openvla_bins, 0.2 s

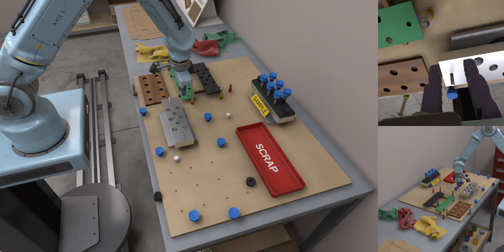R -28 -142 918, 2 69 73, 28 69 -66, 26. Base. Camera 683, -2 -68 -73

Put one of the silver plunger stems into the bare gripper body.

135 123 142 128 128 128 91 128 128 128
